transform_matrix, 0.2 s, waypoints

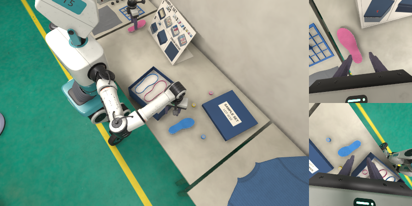R 237 -580 198, 0 0 -100, -58 81 0, 50. L 589 207 73, 0 0 -100, -33 -94 0, 68. Base. Camera -136 -826 1214, 30 32 -90, 75 -67 1
right matrix: -0.812 -0.583 -0.001 0.237 -0.583 0.812 0.003 -0.580 -0.001 0.003 -1.000 0.198; gripper: 0.050
left matrix: 0.943 -0.334 0.000 0.589 -0.334 -0.943 0.000 0.207 0.000 0.000 -1.000 0.073; gripper: 0.068
base: 0.000 0.000 0.000

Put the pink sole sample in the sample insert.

right matrix: -0.813 -0.582 -0.001 0.237 -0.582 0.813 0.002 -0.580 -0.001 0.002 -1.000 0.197
left matrix: 0.974 -0.225 0.000 0.599 -0.225 -0.974 0.000 0.216 0.000 0.000 -1.000 0.073; gripper: 0.071
